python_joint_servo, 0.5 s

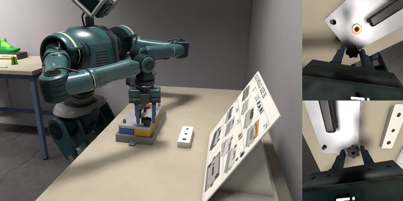R joints 78 50 -77 114 -95 96 -54, 417 -200 90, 1 1 -100, 90 44 1, 46. L joints 85 14 -87 121 -93 94 75, 284 -9 89, 0 0 -100, -54 -84 0, 46. Torso joints 378. Base. Camera 869 -1013 484, -44 84 -33, 89 46 -2
right.servo_j([1.369, 0.880, -1.344, 1.985, -1.663, 1.679, -0.940])
right.gripper.move(0.046)
left.servo_j([1.483, 0.240, -1.520, 2.119, -1.627, 1.637, 1.305])
left.gripper.move(0.046)
torso.move(0.378)
base.move(0.000, 0.000, 0.000)

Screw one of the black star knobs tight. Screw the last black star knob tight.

right.servo_j([1.422, 0.885, -1.396, 1.984, -1.634, 1.655, -2.023])
left.servo_j([1.481, 0.240, -1.504, 2.119, -1.621, 1.651, 2.389])
torso.move(0.374)
